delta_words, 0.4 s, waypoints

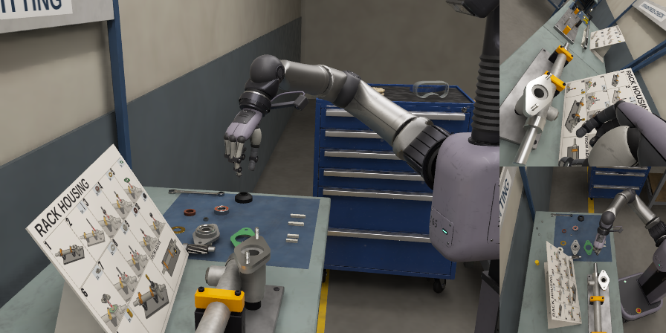R -11 332 990, 0 100 -1, -58 0 -82, 18, tips 12 18 104, 13 60 105, 5 36 63, -8 34 55. Base. Camera 572, 0 31 95, 100 1 0

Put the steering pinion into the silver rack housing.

R left 70 down 133 away 82 ccw 22 open 1t501499500i500500500m500500500r500500500 B500500500
